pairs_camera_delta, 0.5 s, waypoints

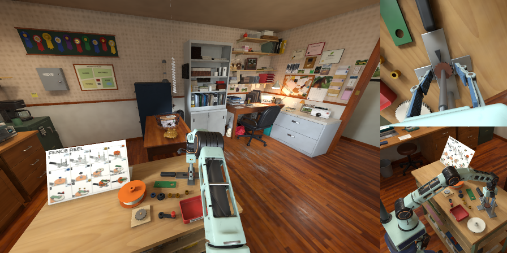R 7 329 899, 0 92 39, 1 -39 92, 70. Camera 682, 0 -92 -39

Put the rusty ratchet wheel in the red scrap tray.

position x=+0 y=+0 z=+0 rotation rx=-0.1 ry=+0.0 rz=-0.1 grip=-29
